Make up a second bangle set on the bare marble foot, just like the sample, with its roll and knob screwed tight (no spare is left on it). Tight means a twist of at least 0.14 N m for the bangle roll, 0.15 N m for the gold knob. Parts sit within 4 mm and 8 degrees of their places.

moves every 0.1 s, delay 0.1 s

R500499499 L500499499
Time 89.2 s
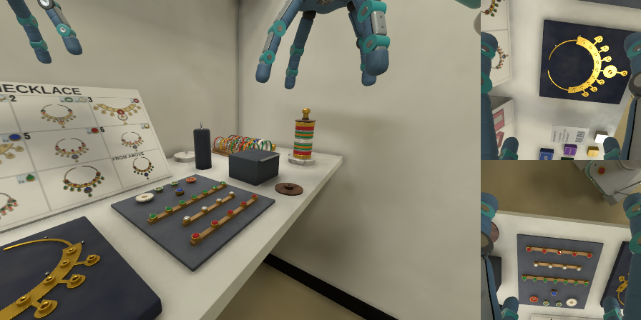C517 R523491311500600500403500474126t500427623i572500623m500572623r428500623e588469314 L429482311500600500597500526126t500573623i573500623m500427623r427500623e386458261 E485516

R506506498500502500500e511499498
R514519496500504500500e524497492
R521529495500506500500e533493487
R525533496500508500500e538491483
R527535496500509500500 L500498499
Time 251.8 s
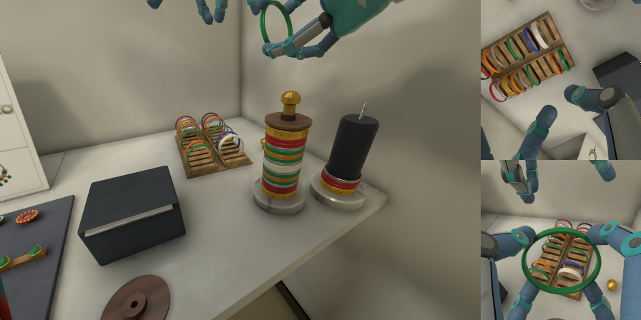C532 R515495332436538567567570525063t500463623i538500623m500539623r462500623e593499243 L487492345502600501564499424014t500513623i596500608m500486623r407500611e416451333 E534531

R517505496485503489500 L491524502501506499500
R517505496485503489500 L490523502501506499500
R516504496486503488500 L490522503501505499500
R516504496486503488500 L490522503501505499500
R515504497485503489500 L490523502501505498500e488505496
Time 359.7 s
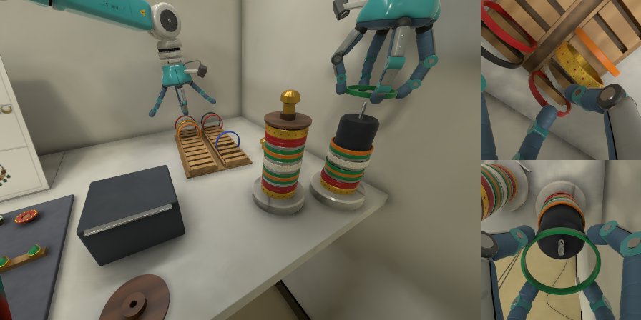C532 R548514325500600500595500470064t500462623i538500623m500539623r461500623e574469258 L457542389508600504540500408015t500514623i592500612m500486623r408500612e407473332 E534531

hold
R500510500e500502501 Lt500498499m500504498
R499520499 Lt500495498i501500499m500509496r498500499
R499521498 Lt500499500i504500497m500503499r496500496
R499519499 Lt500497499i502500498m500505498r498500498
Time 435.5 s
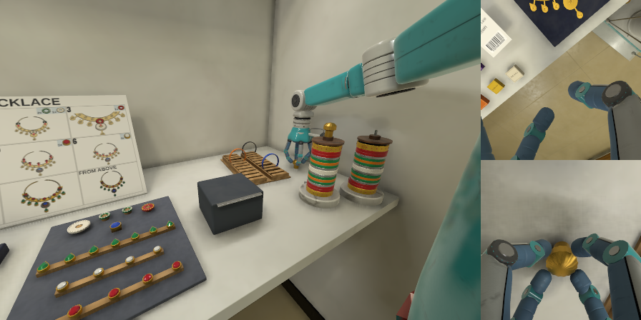C521 R552563415500600500401500516024t500482624i519500624m500520624r481500624e570491347 L384484240500600500580500560023t500518623i596500609m500482623r404500609e383449170 E454521

Rt500511493i484500490m500483490r516500491
Rt500517489i475500484m500475484r524500484
Ri476500485
Ri477500486r523500486
Rr522500487
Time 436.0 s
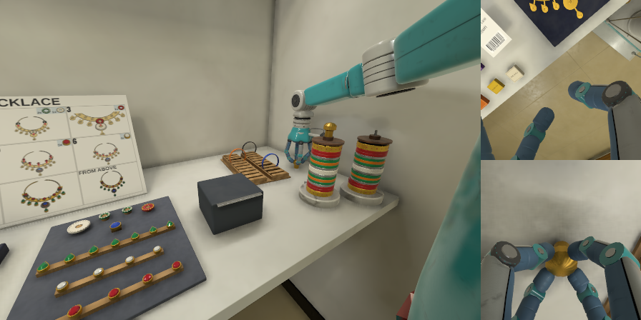C521 R552563415500600500401500516021t500483622i517500622m500518623r483500622e570491347 L384484240500600500580500560023t500518623i596500609m500482623r404500609e383449170 E454521

hold
hold
R501491499
R501482499
R501465500e510478501
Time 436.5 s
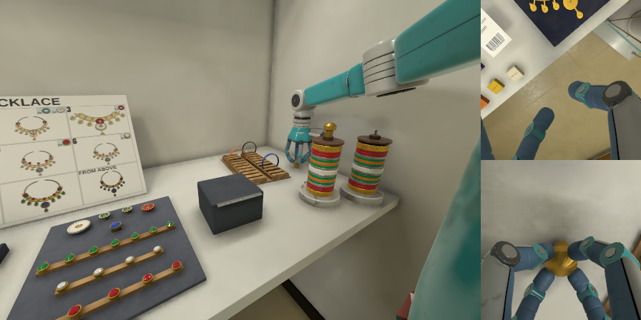C521 R552562414500600500401500515021t500483622i517500622m500518623r482500622e571490347 L384484240500600500580500560023t500518623i596500609m500482623r404500609e383449170 E454521

R500451501
R500447500
R499449500
R499449500
R499448500
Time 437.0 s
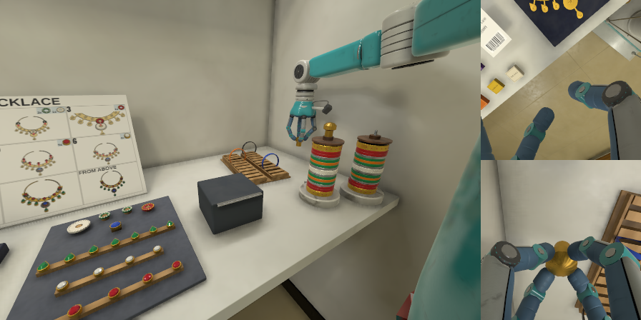C521 R552536415500600500401500516021t500483622i517500622m500518623r483500622e576475347 L384483240500600500580500560023t500518623i596500609m500482623r404500609e383449170 E454521

R500448499
R501449497
R508451489500499500500
R515456479500497500500
R522468469500494500500t500506497i489500494m500488494r511500494e540476479
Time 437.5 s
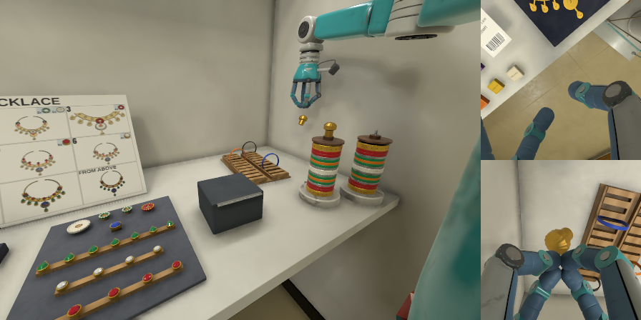C521 R553511413500600500401500515000t500493617i506500616m500507617r494500616e578466345 L384484240500600500580500560023t500518623i596500609m500482623r404500609e383449170 E454521

R525480462500491500500t500492506i508500507m500508507r492500507
R525491458499491500500t500494506i507500507m500506506r493500507
R525498456499491500500t500497504i505500505m500504504r495500505
R527500456499491501500t500504498i494500497m500493497r506500497
R529500455500491501500t500501500i499500500m500500501r501500500
